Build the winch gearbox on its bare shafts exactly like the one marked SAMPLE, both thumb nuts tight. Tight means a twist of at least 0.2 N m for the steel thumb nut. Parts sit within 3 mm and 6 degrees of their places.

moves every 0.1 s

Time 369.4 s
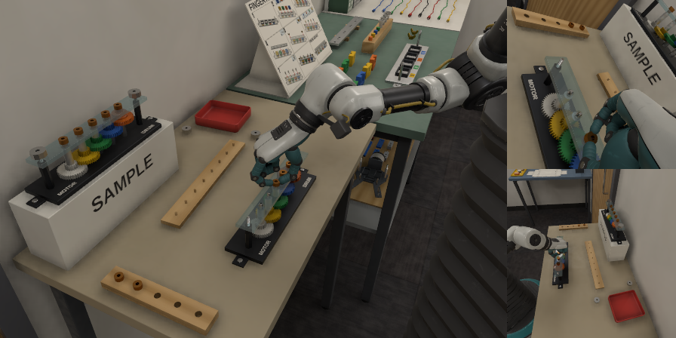C537 R512636419501600500403501476004t517533607i518559607m507545563r490543556l478542551e612591447

Rt500495500i500505500
R500499499t500493501i499507500m500499505r500498503l500499501
Rt500495500i499508500m500499506r500498506l501498505
Rt500496500i499506500m500501507r500499505l500498504
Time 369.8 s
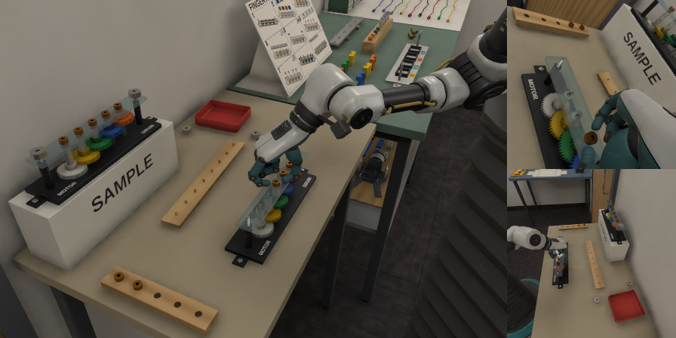C537 R513636419501600500403501476013t517526607i518566607m507544567r490541559l478541552e612591447

Ri500501501m499500506r500500503l501498504
Rt500501500m499500506r500500505l500499505
Rt500503499i500498500m500499503
Rt500506499i500496499m500500498r500500501l500501500
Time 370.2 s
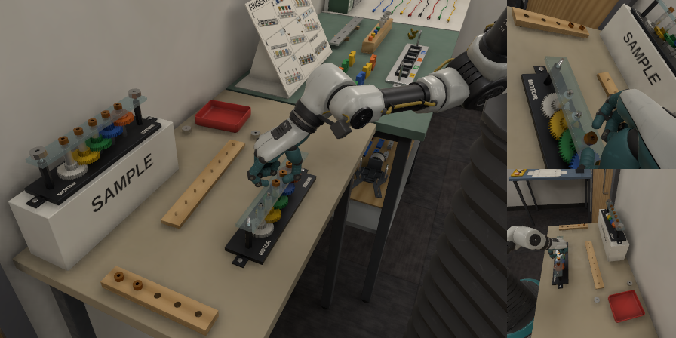C537 R513636419501600500403501476014t517526606i518567608m506544573r490541565l478539559e612591447

Rt500506498r500500497l501501497
Rt500499501i500501501m500500501r500500501l501500501
R500497499t500497501m500500502r500500502l500500502
R500493499r500500502l500500502
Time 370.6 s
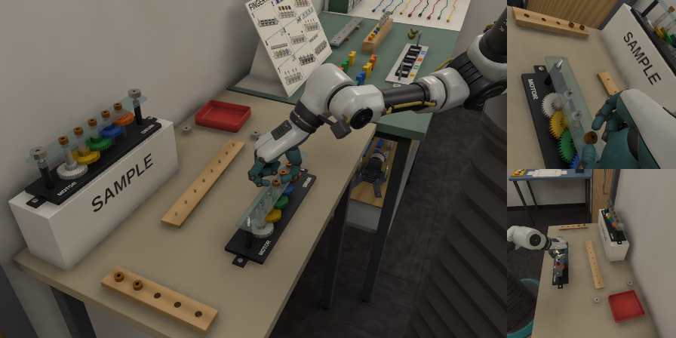C537 R513636419501600500403501476010t517529606i518565607m506543572r490540564l479539558e612591447

R499488498m500500502r500500501l500500501
R496481496
R489479490m500500501
R480484483
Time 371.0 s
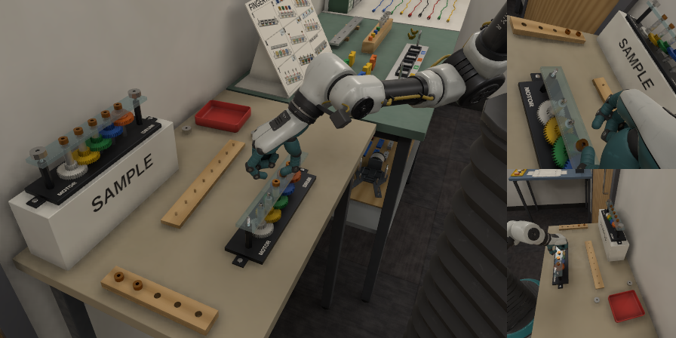C537 R511630418501600500403501476013t517527606i517567608m506543574r490541566l479539559e610591448

R472491475
R467496470
R464498467
R462498465
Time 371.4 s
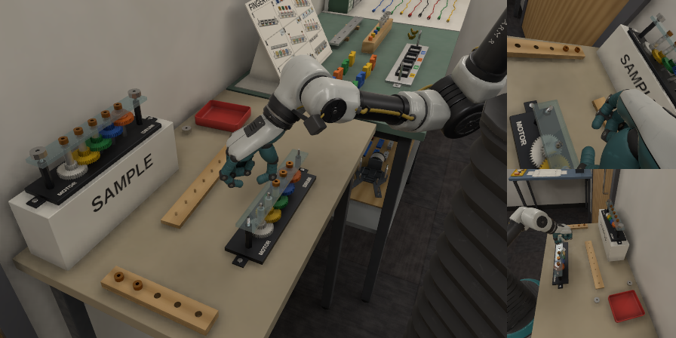C537 R498628407501600500403501476014t517527606i517567608m506544574r490541566l479539560e597598428

R460498463500499501500
R458497462
R457497462
R459498464
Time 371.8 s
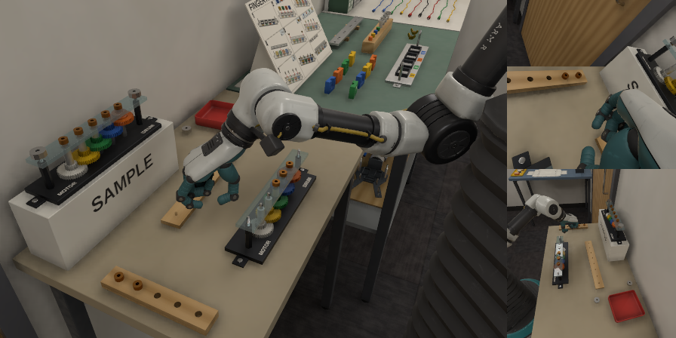C537 R482627393501600500403501475014t517527606i517567608m506544574r490541566l479539560e580596407

R461498466500499501500
R463497467
R466497469
R469497471500500501500
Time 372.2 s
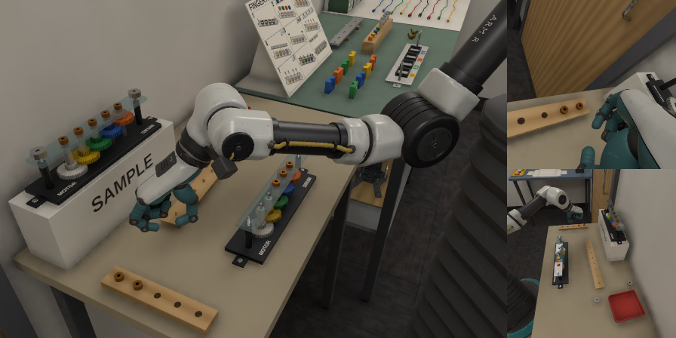C537 R464627378501600500403501474014t517527606i517567608m506544574r490541566l479539560e565588394

R473497475
R477497479
R482498484
R488498489
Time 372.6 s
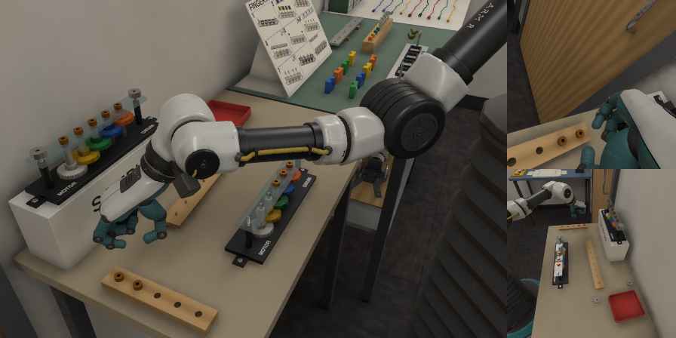C537 R454627369501600500403501474014t517527606i517567608m506544574r490541566l479539560e555578387

R494498494
hold
hold
hold
R501498499
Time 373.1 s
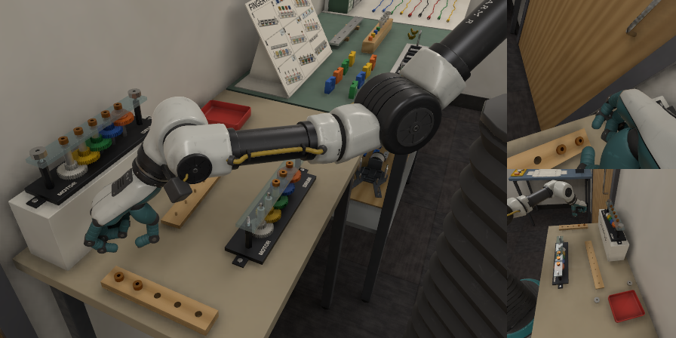C537 R452627367500600500403500474014t517527606i517567608m506544574r490541566l479539560e554577386

hold
R500503499e497501500
R500511500e497509501
R501520500e498517501
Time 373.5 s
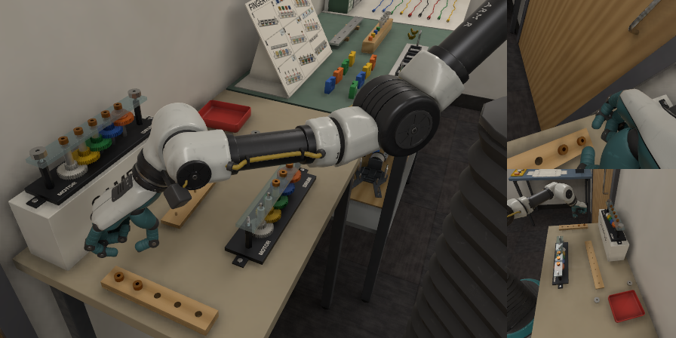C537 R451630367500600500403500474014t517527606i517567608m506544574r490541566l479539560e553577386

R501524500e498522501
R501522500500500500500e498522500
R501519500e498522500
R501517499e499522500
